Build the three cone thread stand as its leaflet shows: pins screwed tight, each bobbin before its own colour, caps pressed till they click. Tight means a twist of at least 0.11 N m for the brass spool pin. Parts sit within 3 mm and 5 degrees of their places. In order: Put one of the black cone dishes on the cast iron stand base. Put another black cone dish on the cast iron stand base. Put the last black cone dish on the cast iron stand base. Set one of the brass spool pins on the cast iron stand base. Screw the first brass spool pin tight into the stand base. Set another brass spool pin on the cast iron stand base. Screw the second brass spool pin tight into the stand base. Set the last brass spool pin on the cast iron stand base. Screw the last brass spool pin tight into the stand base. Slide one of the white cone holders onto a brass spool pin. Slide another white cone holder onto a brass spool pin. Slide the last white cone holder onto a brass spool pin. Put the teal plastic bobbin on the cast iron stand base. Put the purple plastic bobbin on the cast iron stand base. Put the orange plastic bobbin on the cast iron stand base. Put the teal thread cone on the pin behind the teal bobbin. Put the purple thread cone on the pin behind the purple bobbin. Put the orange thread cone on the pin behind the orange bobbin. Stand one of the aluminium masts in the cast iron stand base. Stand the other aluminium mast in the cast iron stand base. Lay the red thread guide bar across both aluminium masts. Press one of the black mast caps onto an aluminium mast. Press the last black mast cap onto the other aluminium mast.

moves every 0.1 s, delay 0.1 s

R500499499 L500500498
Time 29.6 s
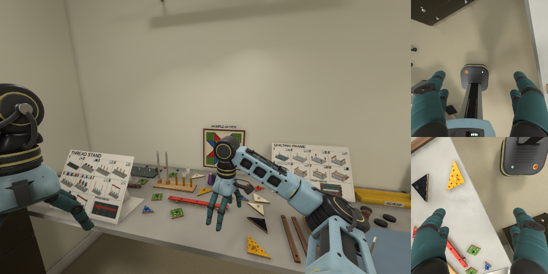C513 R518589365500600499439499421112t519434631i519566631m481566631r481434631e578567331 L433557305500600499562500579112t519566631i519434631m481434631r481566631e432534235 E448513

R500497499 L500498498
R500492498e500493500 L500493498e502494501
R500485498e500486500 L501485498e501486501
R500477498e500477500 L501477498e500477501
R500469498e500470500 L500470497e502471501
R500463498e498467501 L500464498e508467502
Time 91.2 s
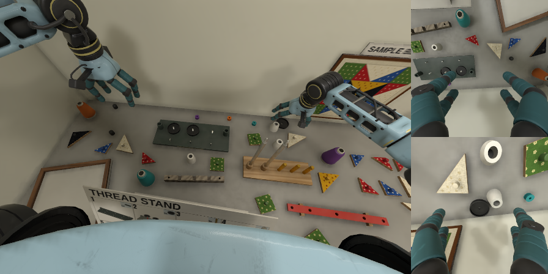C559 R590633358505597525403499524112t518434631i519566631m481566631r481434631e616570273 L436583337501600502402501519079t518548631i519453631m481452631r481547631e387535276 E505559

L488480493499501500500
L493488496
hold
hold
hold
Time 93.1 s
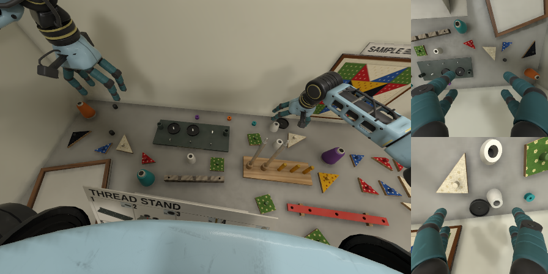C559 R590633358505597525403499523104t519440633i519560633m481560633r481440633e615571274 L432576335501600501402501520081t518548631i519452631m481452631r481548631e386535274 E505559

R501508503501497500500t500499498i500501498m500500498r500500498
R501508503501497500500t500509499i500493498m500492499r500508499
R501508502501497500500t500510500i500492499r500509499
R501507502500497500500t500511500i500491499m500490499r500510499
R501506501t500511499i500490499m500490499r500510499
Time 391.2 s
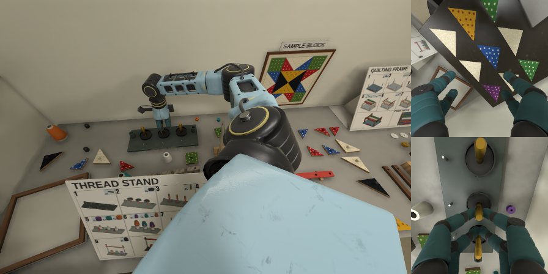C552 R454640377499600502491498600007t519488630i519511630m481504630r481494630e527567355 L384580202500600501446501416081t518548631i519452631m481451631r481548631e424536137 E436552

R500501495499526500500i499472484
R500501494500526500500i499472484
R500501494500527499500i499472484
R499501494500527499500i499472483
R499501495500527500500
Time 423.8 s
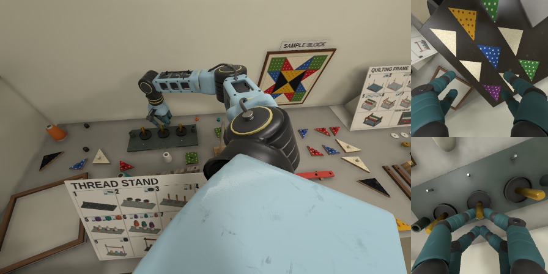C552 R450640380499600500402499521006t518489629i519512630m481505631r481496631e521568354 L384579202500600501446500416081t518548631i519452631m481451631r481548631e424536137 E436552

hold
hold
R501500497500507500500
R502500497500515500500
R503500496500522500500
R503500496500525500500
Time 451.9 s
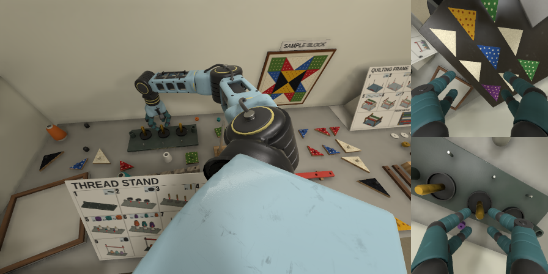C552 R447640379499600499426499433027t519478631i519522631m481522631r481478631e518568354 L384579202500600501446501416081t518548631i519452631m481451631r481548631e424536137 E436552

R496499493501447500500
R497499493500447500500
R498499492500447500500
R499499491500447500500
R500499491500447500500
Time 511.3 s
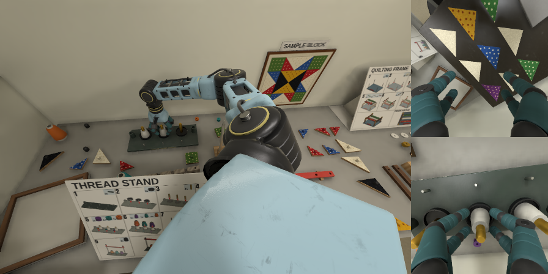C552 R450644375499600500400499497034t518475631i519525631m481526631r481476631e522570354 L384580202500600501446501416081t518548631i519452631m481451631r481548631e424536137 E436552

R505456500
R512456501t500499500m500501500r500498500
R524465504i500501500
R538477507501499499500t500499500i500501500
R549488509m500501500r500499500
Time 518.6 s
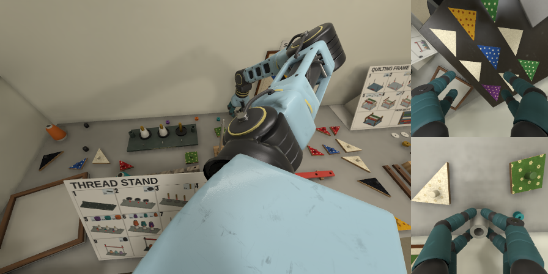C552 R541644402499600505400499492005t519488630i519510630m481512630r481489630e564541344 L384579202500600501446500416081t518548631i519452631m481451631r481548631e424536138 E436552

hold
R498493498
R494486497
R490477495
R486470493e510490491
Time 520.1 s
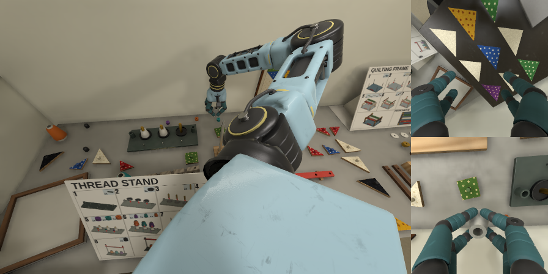C552 R508629391500600504400500492003t520490630i519509630m481512630r481489630e562540345 L384579202500600501446500416081t518548631i519452631m481451631r481548631e424536138 E436552

R447496482
R447495482
R447496482499500501500
R447497483
R449499484
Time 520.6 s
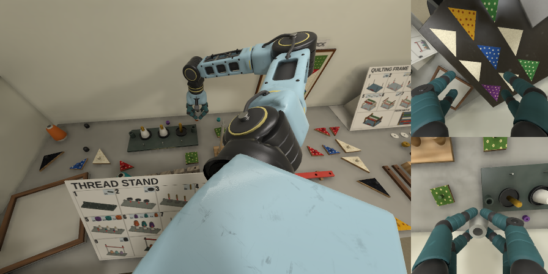C552 R487628384500600502400500492003t520490630i519509630m481512630r481489630e553548351 L384579202500600501446500416081t518548631i519452631m481451631r481548631e424536137 E436552

R453501485
R459503487
R467506489
R478510493
R488512495
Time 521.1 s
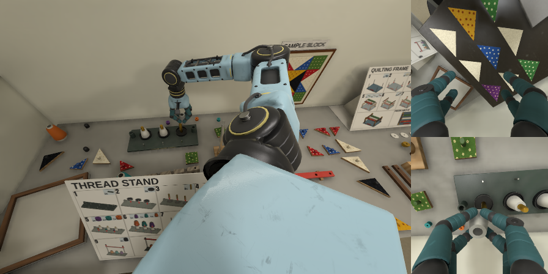C552 R472630379499600502400500492002t520490630i519508630m481512630r481489630e543556354 L384580202500600501446500416081t518548631i519452631m481451631r481548631e424536137 E436552

R496510497
hold
hold
hold
hold
hold
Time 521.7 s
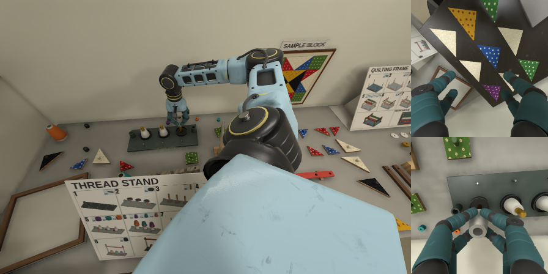C552 R471633378499600502400499492002t520490630i519508630m481512630r481489630e542557354 L384580202500600501446501416081t518548631i519452631m481451631r481548631e424536137 E436552

R500499500501500499500
R500499500501500498500
R500499499502500497500
R499499499503500497500
R499500498503500497500
R499502498
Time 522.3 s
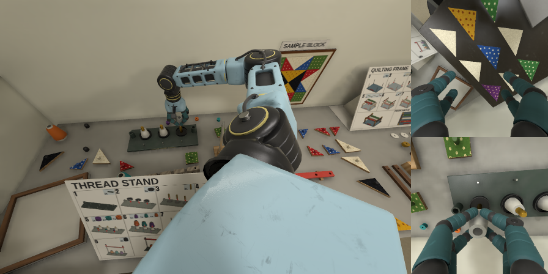C552 R470632378502600505400503492001t520491630i519508630m481512630r481489630e541558355 L384580202500600501446501416081t518548631i519452631m481451631r481548631e424536137 E436552

R500503499
R501504499501500499500
R501504499
R501504499
R501504499
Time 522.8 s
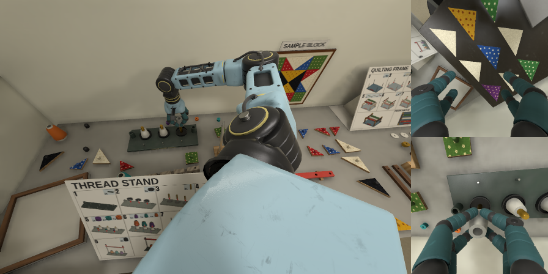C552 R470634378504600506400504492001t520491630i519508630m481511630r481489630e540559355 L384579202500600501446501416081t518548631i519452631m481451631r481548631e424536137 E436552

hold
R501502499
hold
hold
hold
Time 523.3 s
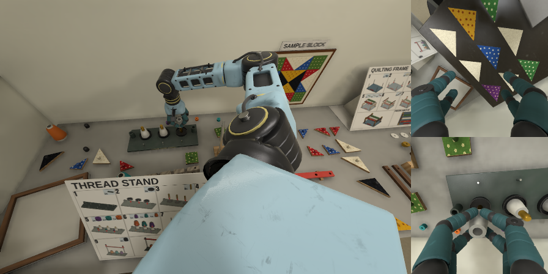C552 R471635378504600506400504492001t520491630i519508630m481511630r481489630e540559355 L384579202500600501446501416081t518548631i519452631m481451631r481548631e424536137 E436552

R501501499
R501503499
R501507499
R501510499
R501513499
R501515499
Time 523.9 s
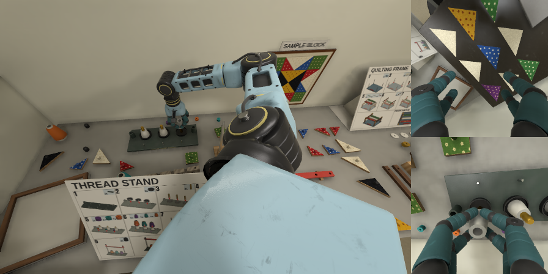C552 R471638378504600506400504492001t520491630i519508630m481511630r481489630e539560355 L384580202500600501446501416081t518548631i519452631m481451631r481548631e424536137 E436552

R501516499
R501516499
R500516499t498508496i500486493m500484493r500515493
R501515499t498510495i500484491m500482491r500517491
R501513499t498511494i500482490m500480490r500519490
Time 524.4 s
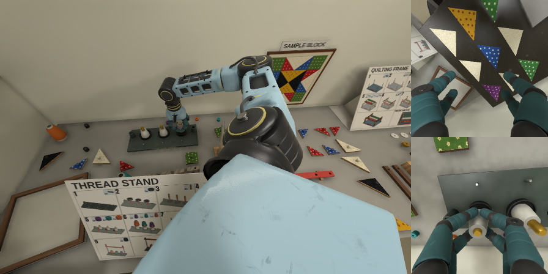C552 R471645378504600506400505492000t520491629i519508629m481511630r481489630e537562355 L384579202500600501446501416081t518548631i519452631m481451631r481548631e424536137 E436552

R501511499t498506497i500488494m500487494r500513494
R501509499
R501506499
R500504499
hold
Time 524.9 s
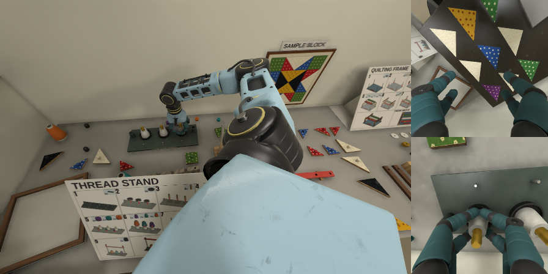C552 R471648378504600506400504492000t520492629i519508629m481511630r481488630e537564355 L384580202500600501446501416081t518548631i519452631m481451631r481548631e424536137 E436552

Rt498507498i500487494m500485493r500515493
Rt498508497i500485493m500483492r500518492
Rt498510495i500483491m500481490r500520490
hold
Rt499509495
Rt499504498i500490495m500488494r500514494
Rt499495501i500503500m500500499r500502498
Rt499488502i500512502m500508501r500494500
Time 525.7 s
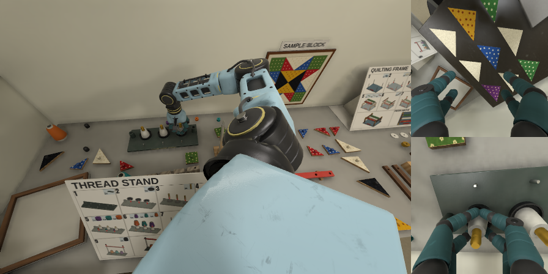C552 R470648378504600506400504492000t520492629i519507629m481511630r481487630e536564355 L384580202500600501446501416081t518548631i519452631m481451631r481548631e424536138 E436552

Rt499487503i500514503m500509502r500492501
Rt499487502i500515503m500509501r500492501
Rt498491502i500515503m500504501r500494501
Ri500514503m500503500r500498500
Rt499497500i500518503m500507500r500496500
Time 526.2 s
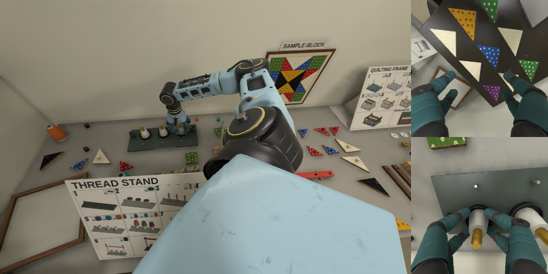C552 R470648378504600506400504492024t518476632i519516629m481519631r481479631e536564355 L384580202500600501446501416081t518548631i519452631m481451631r481548631e424536138 E436552

R500501500i500518503m500508500
Rt501500499i500519502m500506500
R500501500i500514502m500501500
Ri500498500m500498500
Rt500501500i500497500r500503500
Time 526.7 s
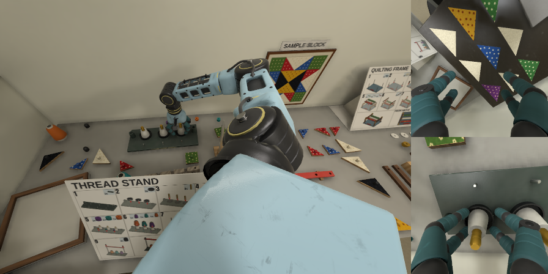C552 R470648378504600506400504492042t519475631i519534632m481526631r481476631e537564354 L384580202500600501446501416081t518548631i519452631m481451631r481548631e424536137 E436552

Rt500507498i500487497m500489497r500512497
Rt500513496i500480494m500481494r500520493
Rt500500501i500495500m500502501r500497501
Rt500494502r500490502
R502498499t500492502i500505502m500505501r500488502
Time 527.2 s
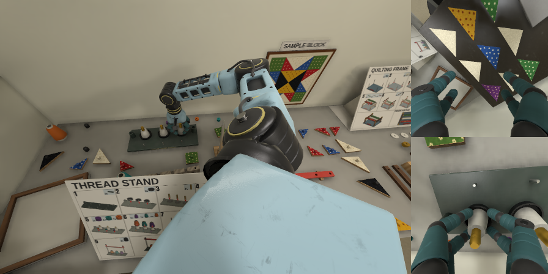C552 R470648378504600506400504492027t519479630i519522630m481522631r481480630e537564354 L384580202500600501446501416081t518548631i519452631m481451631r481548631e424536137 E436552

R502493499t500494501i500503501m500503500r500494501
R501485499m500501500
R500473500t499500500r500501500
R501464500t500501500r500501500
R505458502
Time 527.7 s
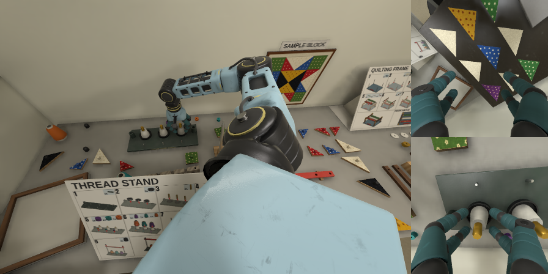C552 R470642378504600506400504492034t518474631i519525631m481525631r481475631e538561355 L384579202500600501446501416081t518548631i519452631m481451631r481548631e424536137 E436552

R512458505t500501500
R522467510499499501500
R532479514498499502500
R543490518497498502500
R549497521497498502500
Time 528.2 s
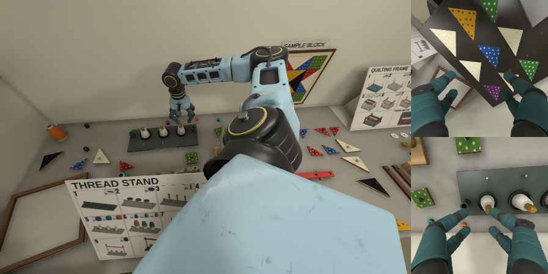C552 R479630382502600505400502491033t518475631i519525631m481525631r481475631e547554353 L384580202500600501446501416081t518548631i519452631m481451631r481548631e424536137 E436552

R553501523497498502500
R554503524
R554506523498499502500e521485490
R555509521
R554513518
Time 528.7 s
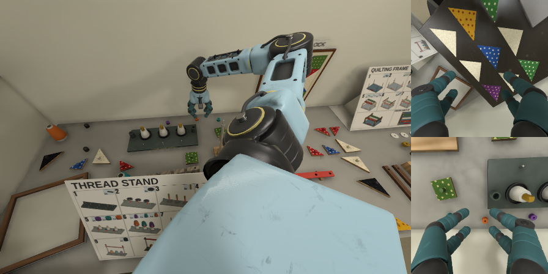C552 R499632392499600501401500489033t518475631i519525631m481525631r481475631e556546349 L384579202500600501446501416081t518548631i519452631m481451631r481548631e424536137 E436552

R554515515
R549519512500500500500
R542522510
R530526507
R520528504
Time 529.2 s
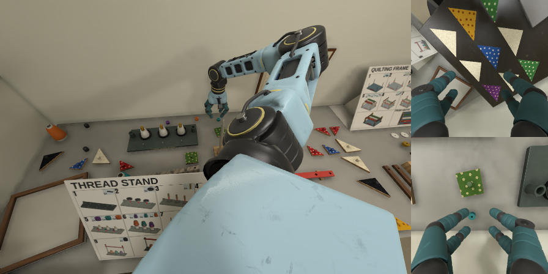C552 R516639397499600501401499489033t518475631i519525631m481525631r481475631e559543348 L384579202500600501446501416081t518548631i519452631m481451631r481548631e424536138 E436552

R510526502
R504522500
R502514500
hold
hold
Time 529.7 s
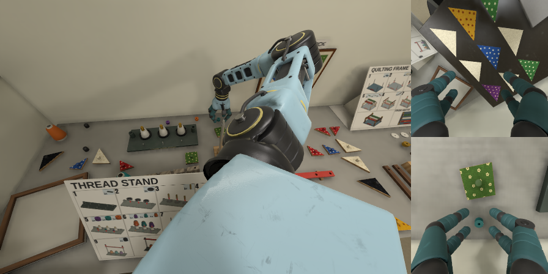C552 R518647398499600501401499488033t518475631i519525631m481525631r481475631e557546349 L384579202500600501446500416081t518548631i519452631m481451631r481548631e424536137 E436552

hold
hold
R500501499
R501503500t500502500i500498500m500498500r500502500
R501506500t500501500i500499500m500499500r500501500
R501508500t500501500i500499500m500499500r500501500
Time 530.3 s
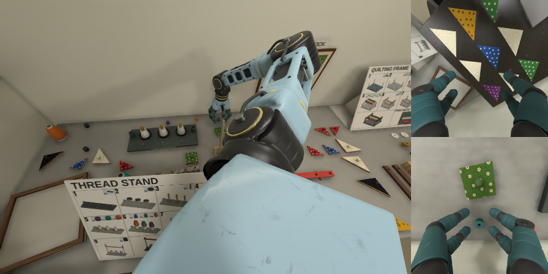C552 R519648398499600501401499488031t518476631i519524631m481524631r481476631e556547349 L384579202500600501446501416081t518548631i519452631m481451631r481548631e424536137 E436552

R501510500t500501500i500499500m500499500r500501500
R501510500
R500509499t500505499i500494499m500494499r500506499
R500508499t500501500i500499500m500499500r500501500
R500506499
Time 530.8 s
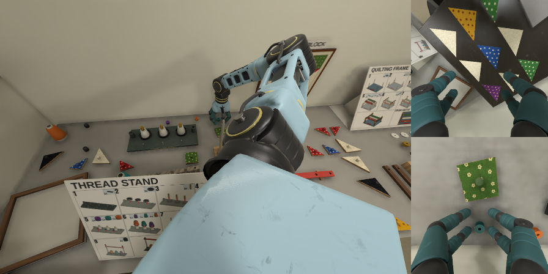C552 R518652398499600501401499488025t518479631i519521631m481521631r481479631e555549350 L384579202500600501446500416081t518548631i519452631m481451631r481548631e424536137 E436552

R500505499
hold
hold
hold
Rt500505500i500495500m500495500r500505500
R501501499
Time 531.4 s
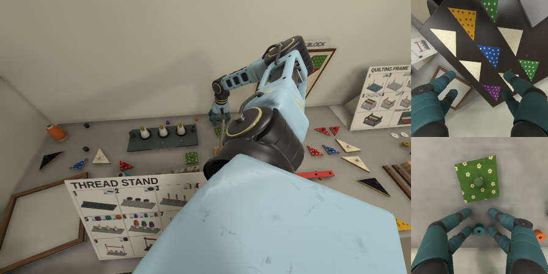C552 R518653399499600501401499488027t518478631i519522631m481522631r481478631e554550351 L384579202500600501446501416081t518548631i519452631m481451631r481548631e424536138 E436552

Rt500505500m500495500
Rt500505500i500495500m500495500r500505500
Rt500505500i500495500m500495500r500505500
Rt500505500i500495500m500500499r500499500
Rt500505500i500495500m500501500r500499500
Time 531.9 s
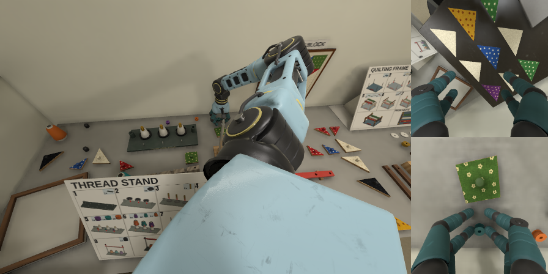C552 R519653399499600501401500488013t518485631i519514631m481516632r481484632e554550351 L384579202500600501446501416081t518548631i519452631m481451631r481548631e424536138 E436552

Rt500505500i500495500
Rt500506500i500495500
Rt500506500i500495500
Rt500506500i500495500
Rt500502499i500498499m500497499r500503499
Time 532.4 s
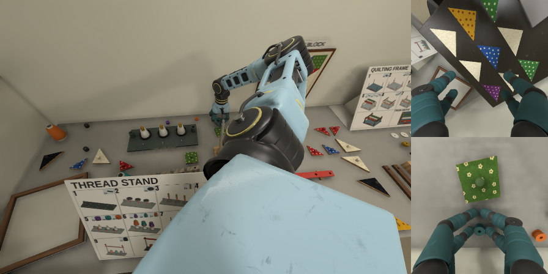C552 R519653399499600501401500488000t518492631i519507631m481518631r481482631e554550351 L384579202500600501446501416081t518548631i519452631m481451631r481548631e424536138 E436552

Rt500506497i500491496m500488496r500512496
Rt500511495i500484492m500481493r500519493
Rt500513494i500481490m500479491r500521491
Rt500512494
hold
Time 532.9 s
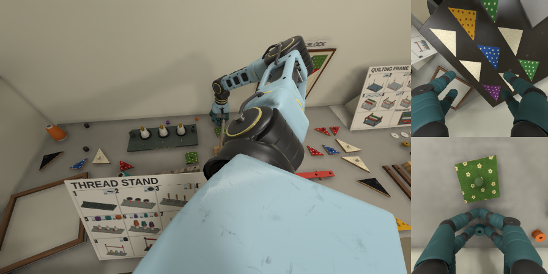C552 R519653399499600501401499488000t518494630i519505630m481515631r481485631e554550350 L384579202500600501446501416081t518548631i519452631m481451631r481548631e424536138 E436552

hold
R501499499
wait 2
R501498500
R501497500
R501494500
R501492499
R501491499
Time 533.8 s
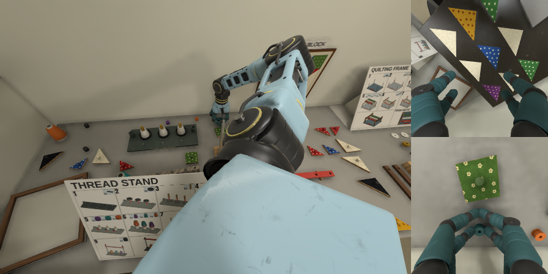C552 R519653399499600501401499488000t518494630i519505630m481515631r481485631e555549350 L384579202500600501446500416081t518548631i519452631m481451631r481548631e424536137 E436552

R500492499
R500494499
hold
hold
hold
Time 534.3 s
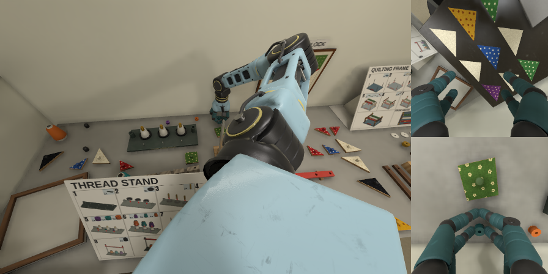C552 R519650399499600501401499488000t518494630i519505630m481515631r481485631e556548350 L384579202500600501446500416081t518548631i519452631m481451631r481548631e424536137 E436552

R499493498
R497486496
R495476492
R492470489
R486467485
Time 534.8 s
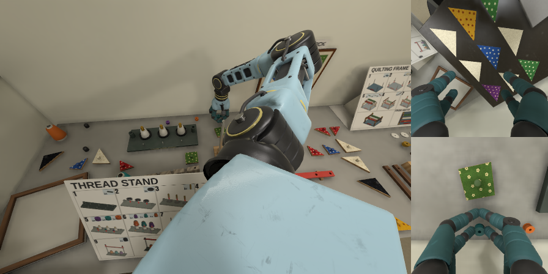C552 R517645397499600501401499488000t518494630i519505630m481515631r481485631e558545348 L384579202500600501446500416081t518548631i519452631m481451631r481548631e424536137 E436552

R481468480
R474474475
R468481471
R464487468
R462490467
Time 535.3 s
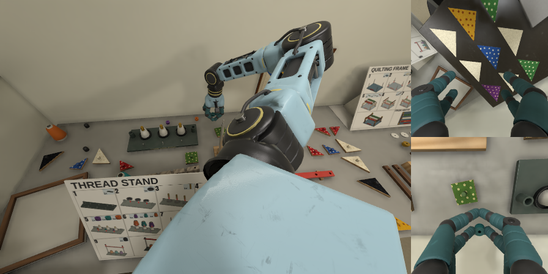C552 R507635388499600501401499488000t518494630i519505630m481515631r481485631e560541347 L384579202500600501446500416081t518548631i519452631m481451631r481548631e424536138 E436552

R462491466
R462492465
R462492465
R462492466
R461494467499500500500
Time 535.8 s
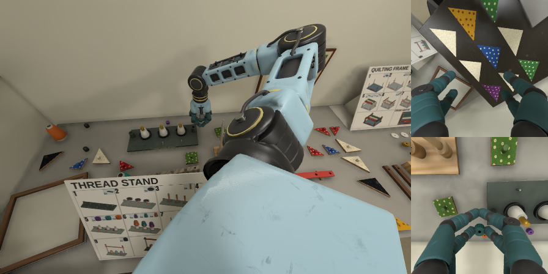C552 R493632375499600501401500488000t518494630i519505630m481515631r481485631e557543349 L384579202500600501446500416081t518548631i519452631m481451631r481548631e424536138 E436552

R461496470
R459500473
R457503476500500500500
R454506478
R453509480
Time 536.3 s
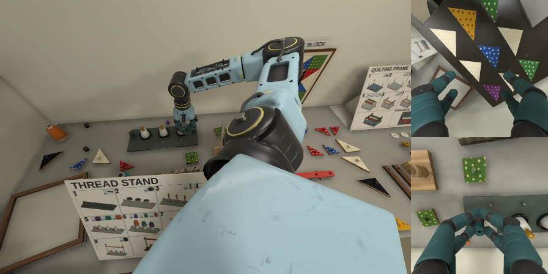C552 R477632364500600501401500488000t518494630i519505630m481515631r481485631e549552353 L384579202500600501446500416081t518548631i519452631m481451631r481548631e424536138 E436552

R452510481e460530509
R453511481
R456513483
R459515485
R467518489
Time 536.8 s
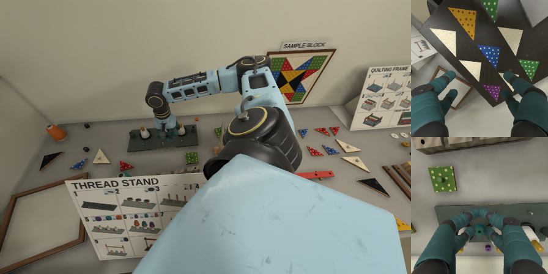C552 R459638357500600501401500489000t518494630i519505630m481515631r481485631e534564355 L384580202500600501446501416081t518548631i519452631m481451631r481548631e424536137 E436552

R476521493
R486520496
R494518497
R498512498
hold
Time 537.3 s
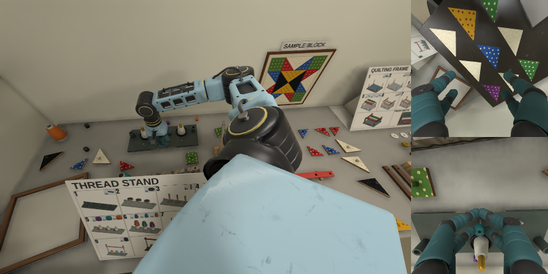C552 R453645355500600501401500489000t518494630i519505630m481515631r481485631e527569354 L384580202500600501446501416081t518548631i519452631m481451631r481548631e424536137 E436552

hold
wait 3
R500500500
R499500500
R499501500
R499502500
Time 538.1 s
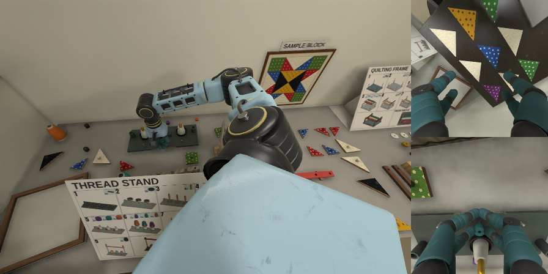C552 R452646355500600501401500488000t518494630i519505630m481515631r481485631e526570354 L384580202500600501446501416081t518548631i519452631m481451631r481548631e424536137 E436552

R500503499
R500504499
R501504499
R501504500
hold
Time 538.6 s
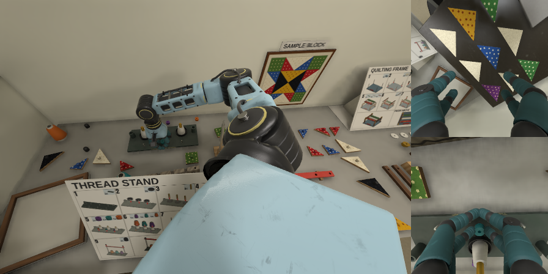C552 R452647355500600501401500489000t518494630i519505630m481515631r481485631e526570354 L384580202500600501446501416081t518548631i519452631m481451631r481548631e424536137 E436552

R501502500
hold
hold
hold
hold
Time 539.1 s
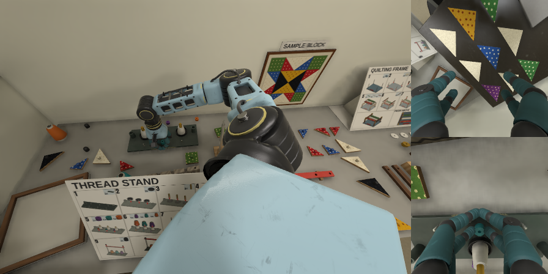C552 R452648355500600501401500489000t518494630i519505630m481515631r481485631e526571354 L384580202500600501446501416081t518548631i519452631m481451631r481548631e424536137 E436552

R500501500
R500502500
R500504500
R501505500
R501506500
